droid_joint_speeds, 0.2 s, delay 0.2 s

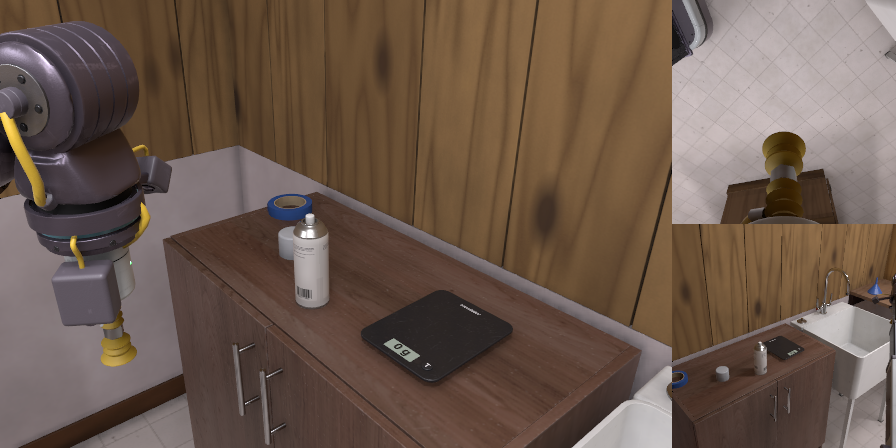R joints 111 114 140 126 0 -114 -111, -200 -637 1198, 0 0 -100, 0 -100 0, 40. Torso joints 593. Camera -549 -760 1461, 90 -9 -43, -11 -99 -1

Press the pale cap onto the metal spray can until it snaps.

[-0.17, 0.00, -0.017, -0.016, 0.00, 0.00, 0.17, 0.00, 0.000]
